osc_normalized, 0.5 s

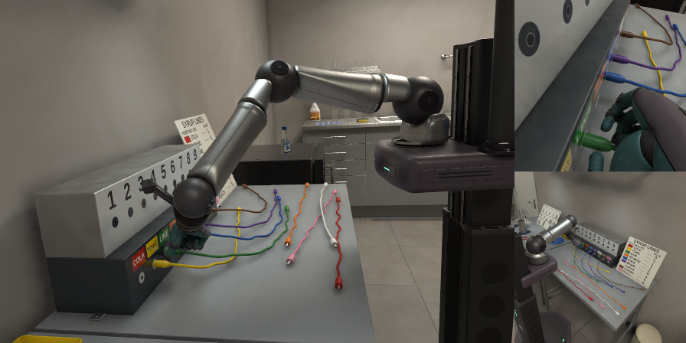R 665 142 50, 49 -9 -87, -17 -99 1, 15, tips 17 26 107, 17 68 108, 7 44 73, -10 41 63, -22 40 57. Base. Camera 397 965 416, 7 -97 -21, -100 -5 -7

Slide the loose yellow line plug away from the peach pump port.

[-0.157, -0.500, 0.205, 0.011, 0.025, -0.030, 0.91, 0.003, 0.033, 0.000, 0.008, -0.059, 0.000, 0.000, 0.000, 0.000, 0.000, -0.011, 0.013, 0.003, -0.011, 0.011, 0.000, 0.000, 0.000]
